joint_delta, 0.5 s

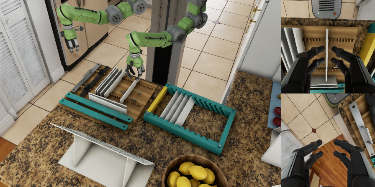R joints 36 -11 77 47 61 -148 -33, 432 -448 135, 0 0 -100, 53 85 0, 29, tips 18 -23 147, 18 23 147, -18 23 147, -18 -22 146. L joints -28 -16 72 55 120 147 59, 444 9 102, -1 3 -100, 0 100 3, 16, tips 18 16 146, 18 -16 147, -18 -16 147, -18 16 147. Torso joints 842. Base. Camera 1399 477 1053, -63 -28 -72, -44 90 3

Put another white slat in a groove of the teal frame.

Ri500500500m500500500r500500500 L505512434540556450542500i500500500m500500500r500500500 B500500500
